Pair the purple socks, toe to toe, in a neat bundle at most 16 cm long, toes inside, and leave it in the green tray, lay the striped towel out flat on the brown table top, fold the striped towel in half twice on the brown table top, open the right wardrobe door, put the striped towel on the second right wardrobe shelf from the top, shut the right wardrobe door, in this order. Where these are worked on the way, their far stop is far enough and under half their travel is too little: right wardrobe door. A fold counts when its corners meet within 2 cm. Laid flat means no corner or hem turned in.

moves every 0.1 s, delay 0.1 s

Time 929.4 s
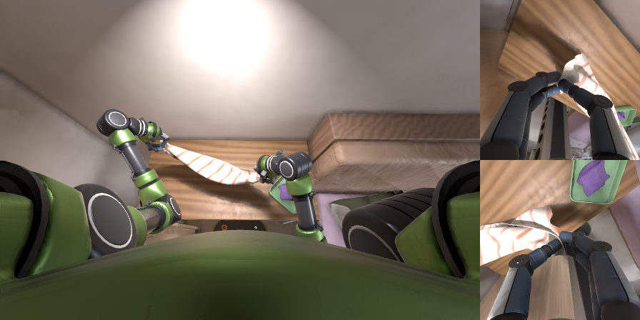C566 R521673304500600500583500444000t500495642i512507645m488508645e558651218 L404674342500600500586500550000t500506642i512493644m488493644e429652264 E500566

R501507504500497500500 L503503499
R501510505500496500500 L503504499501501500500
R501513507 L503505499
R501515509501496500500 L503505499
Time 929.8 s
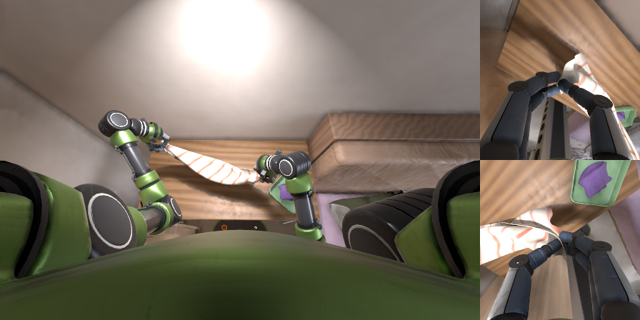C566 R521675306500600500585500447000t500495642i512507645m488508645e558651219 L405675341500600500587500550000t500506642i512493644m488493644e429652263 E500566

R501518511501496500500 L503506499
R500518511 L503506499
R500514508 L503505499
R500508504500499501500
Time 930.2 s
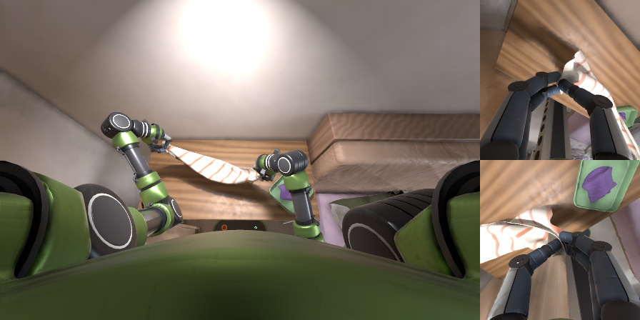C566 R521681309500600501587500450000t500495642i512507645m488508645e557652220 L406677342500600500587500550000t500506642i512493644m488493644e430653262 E500566

hold
hold
L500499499
hold
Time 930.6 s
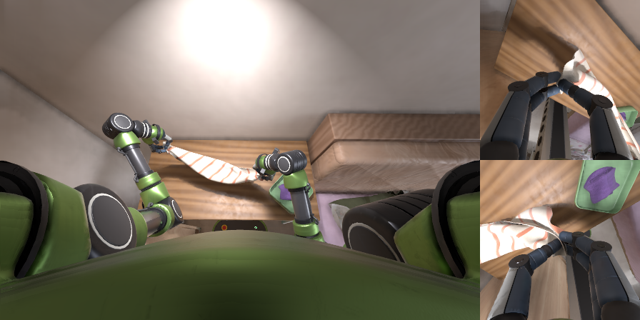C566 R521682310499600501587501451000t500495642i512507645m488508645e556652221 L406678341500600500587500550000t500506642i512493644m488493644e430653262 E500566

hold
R500505502500499500500 L501501499
R500512507500498500500 L501504499500501500500
R501519512500497500500 L502508499
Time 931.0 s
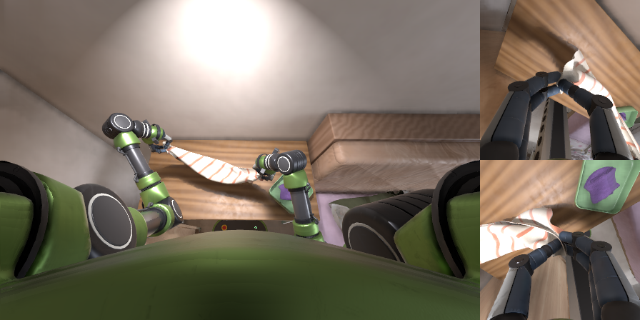C566 R521683311499600500587501451000t500495642i512507645m488508645e556652221 L406678342500600501587500550000t500506642i512493644m488493644e430653262 E500566

R501523515500497500500 L502510499
R501525517501497500500 L502511499
R501525517501496500500 L502511499
R501526517501496500500 L502511499500501500500
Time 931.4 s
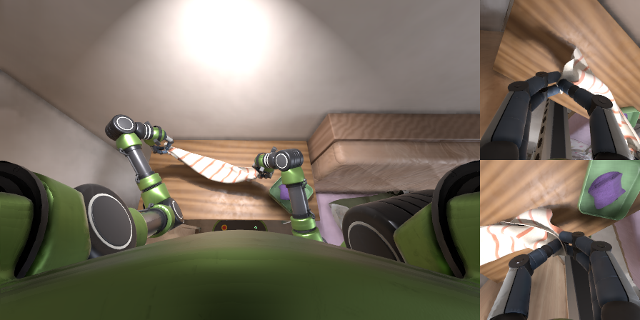C566 R521690315499600500589501454000t500495642i512507645m488508645e555653224 L406681342500600500587500549000t500506642i512493644m488493644e431653261 E500566

R500527517500496500500 L502511499
R500528518500496500500 L503511498
R501527519 L503511498
R501525519501497500500 L503512498
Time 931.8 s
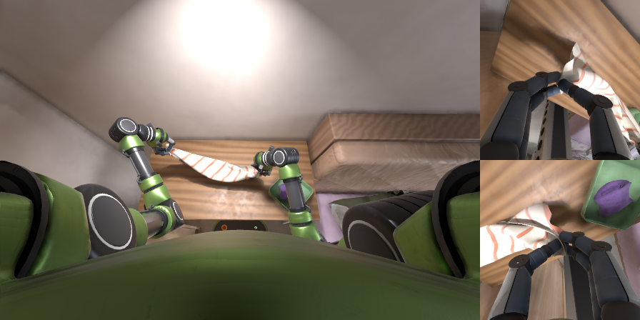C566 R521699321499600500591501458000t500495642i512507645m488508645e553653229 L407685342500600500588500548000t500506642i512493644m488493644e431653260 E500566

R501525518501496500500 L503512498
R501523517501496500500 L503511499500501500500
R501522516500496500500 L502510499
R501520515500497500500 L502510499
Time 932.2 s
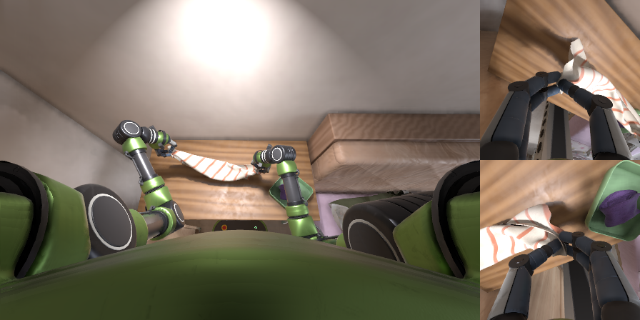C566 R521707327500600501592501462000t500495642i512507645m488508645e552654234 L408689341500600500588500548000t500506642i512493644m488493644e432653259 E500566

R500519516500497500500 L503511499500501500500
R500518516501497500500 L504511499
R500517517501497500500 L504511499500502500500
R500517517501496500500 L504511499
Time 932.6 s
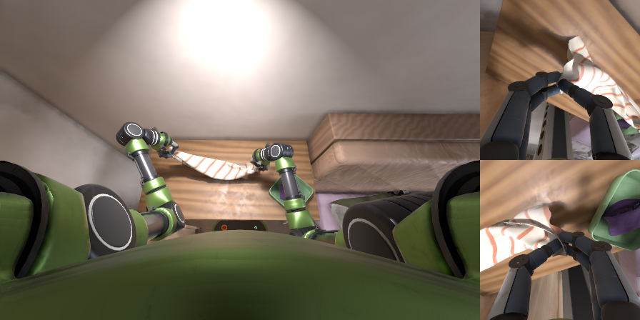C566 R521713332500600500594501465000t500495642i512507645m488508645e551655240 L408692341500600500588500547000t500506642i512493644m488493644e432653258 E500566

R499517517500496500500 L504511499501502500500
R499518517500496500500 L504511499501502500500
R500518517500497500500 L504511499
R501518517500497500500 L504511500500502500500
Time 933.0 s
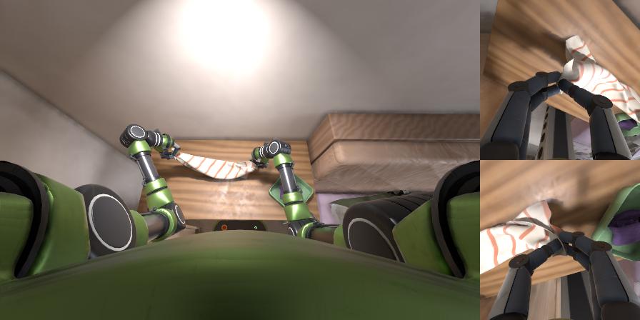C566 R520719338500600500595500469000t500495642i512507645m488508645e550655246 L409696341500600500589500545000t500506642i512493644m488493644e433654257 E500566

R501518517500497500500 L503511500
R500517518501497500500 L503512501500502501500
R500517519501497500500 L502512501
R500517520501497500500 L502513501500502500500
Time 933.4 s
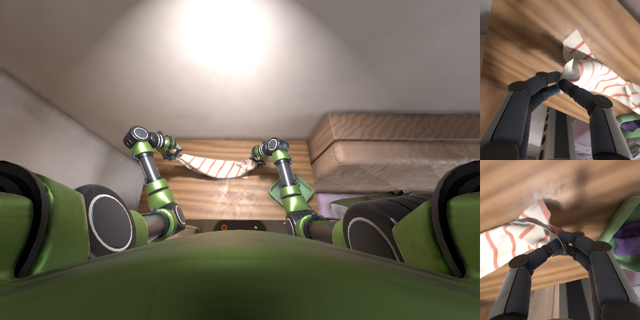C566 R520724344500600500596500472000t500495642i512507645m488508645e549654253 L410700342500600500590500543000t500506642i512493644m488493644e433654257 E500566

R501517520500496500500 L502513501
R501517519500496500500 L503513501500502500500
R501517520 L503513501
R501517520501497500500 L503513500500502500500
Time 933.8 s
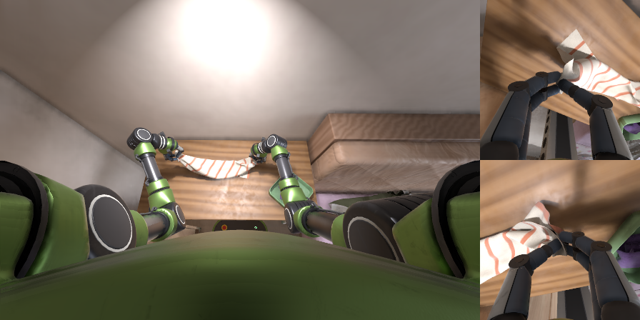C566 R521730350500600500597500476000t500495642i512507645m488508645e548653261 L411704343500600500591500541000t500506642i512493644m488493644e433654257 E500566

R501517520501497500500 L503513500
R500518520500496500500 L503513501501502500500
R499518521500496500500 L504514501
R499517520 L504514501500502500500
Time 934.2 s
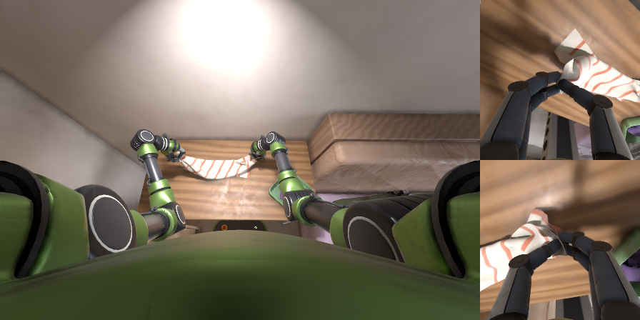C566 R521736357500600500598500479000t500495642i512507645m488508645e547651270 L412708343500600500592500540000t500506642i512493644m488493644e433654258 E500566

R500515518501497500500 L504514501
R501513515 L503511502
R501511512501498500500 L502509501500501500500
R501507507 L501506500
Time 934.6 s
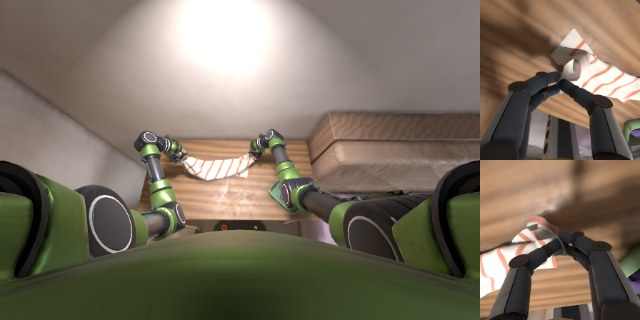C566 R520741362500600501598500482000t500495642i512507645m488508645e546647280 L413713344500600500592500538000t500506642i512493644m488493644e433653258 E500566

L501503499
hold
hold
hold
hold
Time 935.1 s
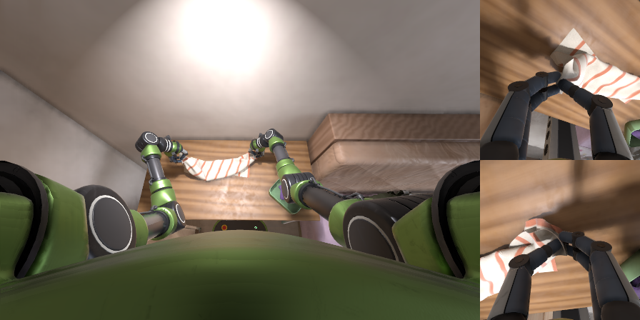C566 R521742364500600501599500483000t500495642i512507645m488508645e546645284 L413714344500600500593500538000t500506642i512493644m488493644e433653258 E500566

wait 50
R501503501
R502506503499500500500
R502509504
R503510504
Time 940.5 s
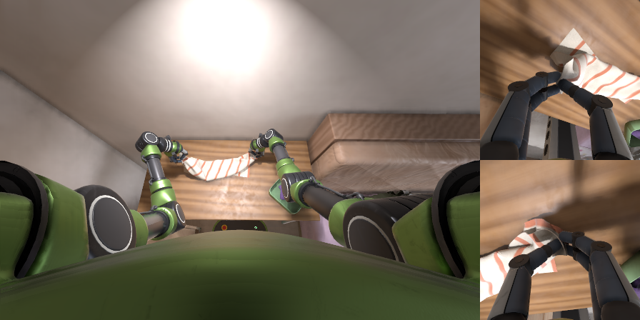C566 R521743364500600501599500483000t500495642i512507645m488508645e546645286 L413714344500600500593500538000t500506642i512493644m488493644e433653259 E500566

hold
hold
R501501499
hold
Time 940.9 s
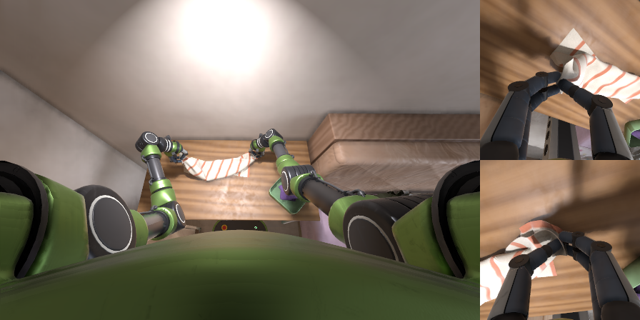C566 R521746365500600500599500483000t500495642i512507645m488508645e546642290 L413714344500600500593500538000t500506642i512493644m488493644e433653258 E500566

hold
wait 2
Rt500514493i500489495m500488495
Rt500502498i500498498m500496498
Rt500491502i500507501m500506501
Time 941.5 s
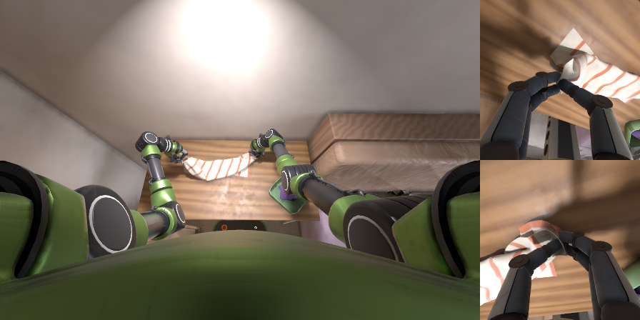C566 R521746365500600500599500483000t500495642i512507645m488508645e546642291 L413714344500600500593500538000t500506642i512493644m488493644e433653258 E500566

Rt500487503i500509502m500509501
Rt500486503i500510502m500510501
Rt500492502i500506501m500506501
Rt500498501m500502501
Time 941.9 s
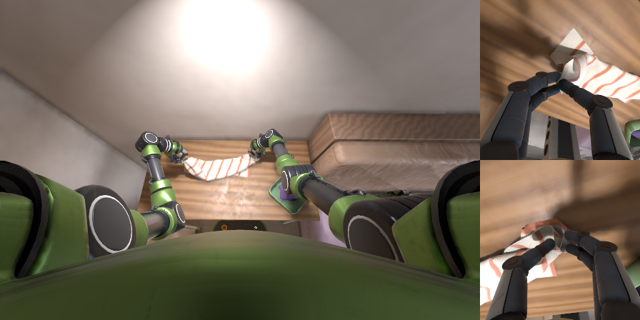C566 R521746365500600500599500483017t500482645i512516646m488516646e546642291 L413714344500600500593500538000t500506642i512493644m488493644e433653258 E500566

Rt500499500i500502500m500501500
Rt500492500i500509500m500508500
hold
Rm500507500
Ri500503500
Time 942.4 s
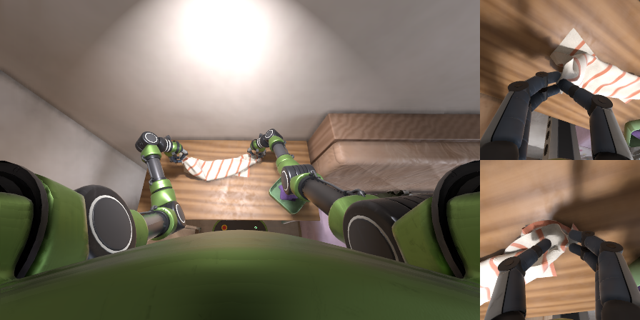C566 R521746365500600500599500483030t500476646i512523647m488523647e546642291 L413714344500600500593500538000t500506642i512493644m488493644e433653258 E500566

hold
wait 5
R502495498
R504490497
R508482494
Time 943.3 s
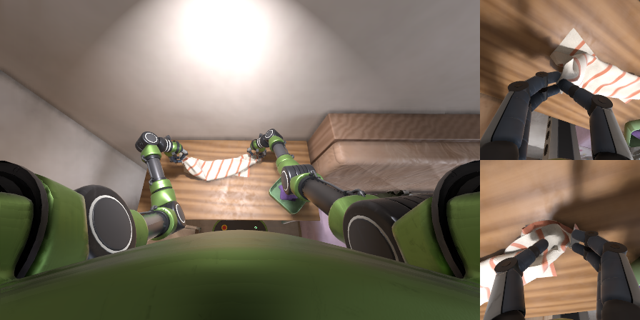C566 R521746365500600500599500483035t500473646i512526647m488526647e546642290 L413714344500600500593500538000t500506642i512493644m488493644e433653258 E500566

R510477491
R510475489
R509477488
R506484485
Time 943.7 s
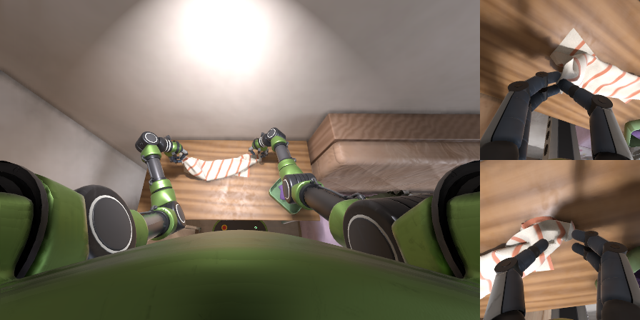C566 R524740364500600500599500483036t500473646i512526647m488526647e547646283 L413714344500600500593500538000t500506642i512493644m488493644e433653258 E500566

R502491483500499500500
R496497480
R491500477500498500500
R487501473
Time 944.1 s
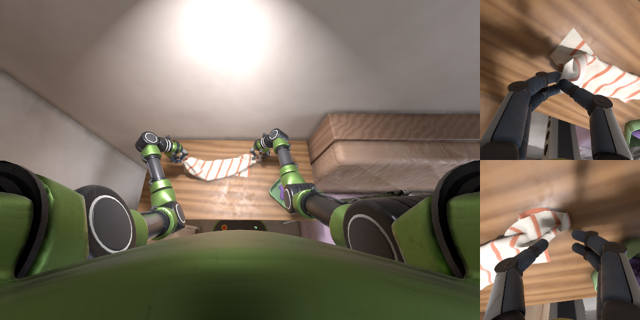C566 R525736359500600500599500483036t500473646i512526647m488526647e548649275 L413714344500600500593500538000t500506642i512493644m488493644e433653259 E500566

R483501471
R480500469500498501500
R478500469i500499500m500499500
R476500470
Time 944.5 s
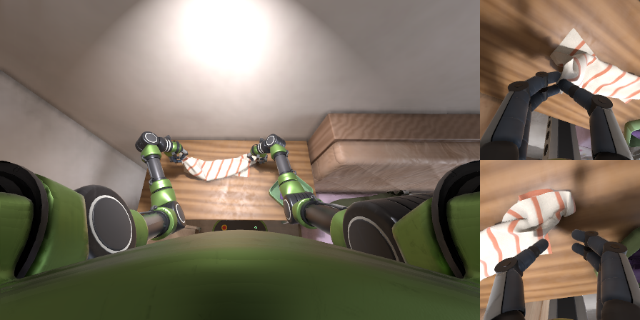C566 R520737351500600500599500485036t500473646i512526647m488526647e548652267 L413714344500600500593500538000t500506642i512493644m488493644e433653259 E500566

R476501472500498500500
R476503474
R478505476
R479507481500499500500
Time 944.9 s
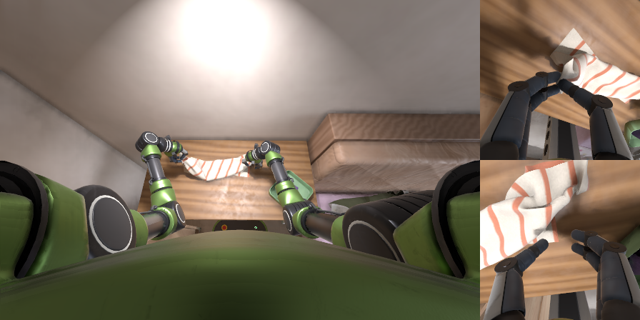C566 R512737342500600500599500487035t500473646i512525647m488525647e547653259 L413714344500600500593500538000t500506642i512493644m488493644e433653259 E500566

R480509486500498500500
R481513491
R483517494500498501500
R485517496
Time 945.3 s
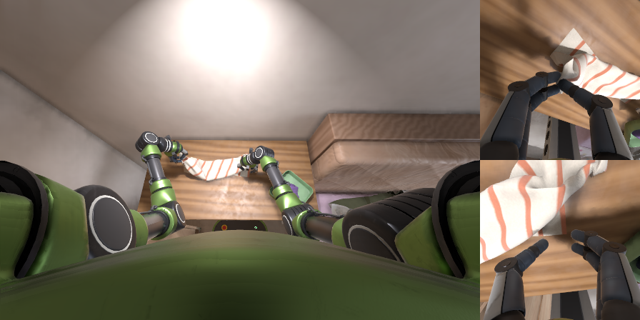C566 R506740338500600500599500488035t500473646i512525647m488525647e546654258 L413714344500600500593500538000t500506642i512493644m488493644e433653259 E500566

R489515497
R493509497
hold
hold
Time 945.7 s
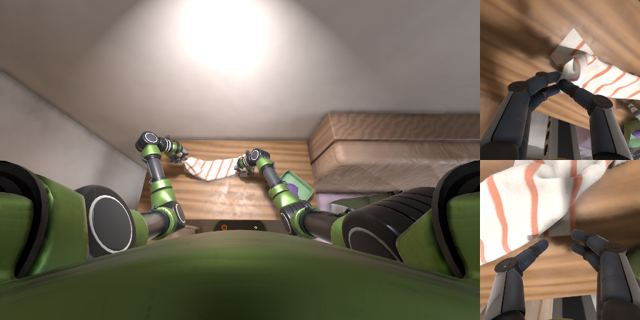C566 R502745336499600500599501490035t500473646i512525647m488525647e545653260 L413714344500600500593500538000t500506642i512493644m488493644e433653259 E500566

R500500499
hold
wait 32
R501502499t500501500
R502506499
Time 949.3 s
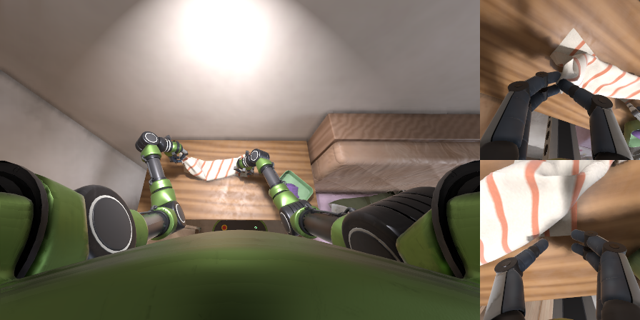C566 R501746336499600500599501490035t500473646i512525647m488525647e545653260 L413714344500600500593500538000t500506642i512493644m488493644e433653259 E500566

R502511500i500499500
R503516500500501499500t500501500
R503518500m500499500
R503519499
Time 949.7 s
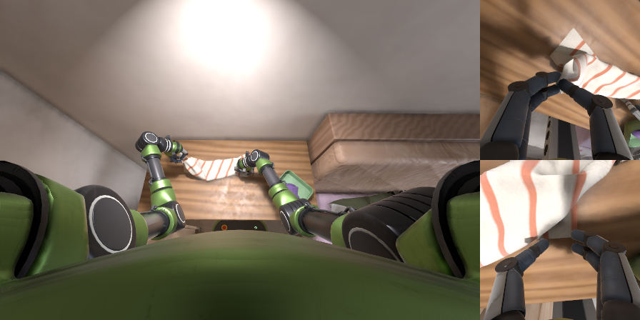C566 R502748337499600500599501489033t500474646i512525647m488525647e544653262 L413714344500600500593500538000t500506642i512493644m488493644e433653259 E500566

R503516500
R502513499500501500500
hold
R501504499
